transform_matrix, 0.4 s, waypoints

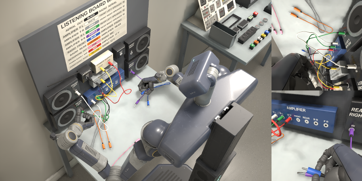R 476 -147 86, -12 58 -81, 99 7 -10, 1, tips 18 34 106, 19 56 108, 7 45 62, -10 43 56, -22 42 51. L 490 272 329, 67 -73 12, 21 35 91, 12, tips 18 -28 106, 18 -67 108, 7 -44 74, -10 -40 66, -21 -39 59. Base. Camera -272 718 1571, 42 -45 -79, -71 -70 2
right matrix: -0.003 0.993 -0.120 0.476 0.814 0.072 0.577 -0.147 0.581 -0.096 -0.808 0.086; gripper: 0.001; thumb: 0.018 0.034 0.106; index: 0.019 0.056 0.108; middle: 0.007 0.045 0.062; ring: -0.010 0.043 0.056; little: -0.022 0.042 0.051
left matrix: 0.714 0.210 0.668 0.490 0.584 0.346 -0.734 0.272 -0.386 0.914 0.125 0.329; gripper: 0.012; thumb: 0.018 -0.028 0.106; index: 0.018 -0.067 0.108; middle: 0.007 -0.044 0.074; ring: -0.010 -0.040 0.066; little: -0.021 -0.039 0.059
base: 0.000 0.000 0.000

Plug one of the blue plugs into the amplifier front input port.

right matrix: 0.258 0.957 -0.133 0.485 0.690 -0.086 0.718 -0.133 0.676 -0.277 -0.683 0.103; gripper: 0.000; thumb: 0.019 0.043 0.102; index: 0.021 0.048 0.103; ring: -0.010 0.042 0.056; little: -0.021 0.041 0.051
left matrix: 0.714 0.210 0.667 0.490 0.584 0.346 -0.734 0.272 -0.385 0.914 0.124 0.329; index: 0.018 -0.067 0.107
